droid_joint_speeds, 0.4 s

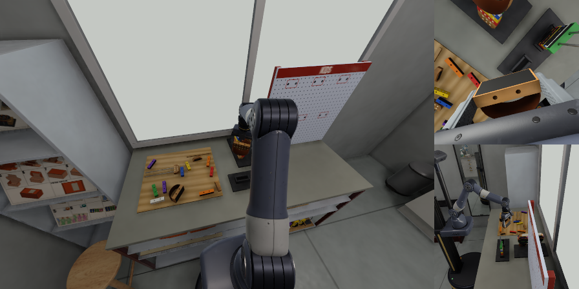R joints 13 44 66 0 69 19, 583 -123 278, 0 1 -100, -53 -85 -1, 95. Torso joints 592. Base. Head -12 43. Camera 23 136 843, 72 -15 -68, -20 -98 0

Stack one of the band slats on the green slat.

[0.43, -0.09, -0.07, -0.01, 0.16, -1.47, 0.24, 0.000, 0.000, 0.000, 0.000, 0.00, 0.00]
